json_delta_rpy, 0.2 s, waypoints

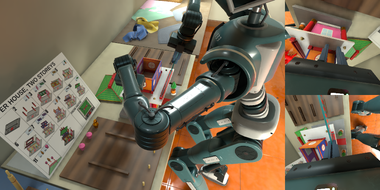R 293 17 199, 24 -2 -97, -95 -21 -23, 3. L 386 229 132, 9 -41 -91, 98 21 0, 25. Base. Camera -12 853 749, 38 -66 -65, -87 -49 0

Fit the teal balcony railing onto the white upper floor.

{"right": {"position": {"x": -6.1, "y": 54.0, "z": 4.4}, "rotation": {"roll": 0.2, "pitch": -3.4, "yaw": 0.5}, "grip": 0.00}, "left": {"position": {"x": -0.4, "y": -0.3, "z": -2.7}, "rotation": {"roll": 0.1, "pitch": -0.1, "yaw": 0.1}}, "base": {"forward": 0.0, "left": 0.1, "turn_left": 0.0}}
